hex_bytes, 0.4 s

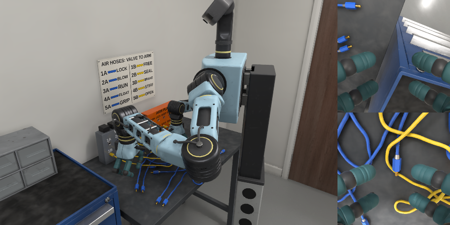R 29 640 1113, 0 100 0, -71 0 70, 34, tips 19 -25 110, 19 25 110, -19 25 110, -19 -25 109. L -147 519 716, 0 100 0, -34 0 -94, 34, tips 19 25 110, 19 -25 109, -19 -25 109, -19 25 110. Base. Camera 1549, -1 37 93, 100 2 0

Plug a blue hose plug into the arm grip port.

77A82F98C8166CB942C838008348008007C38008007CA7FF800838803800800800800800800B0D800800800800800800800800800800800800800800800
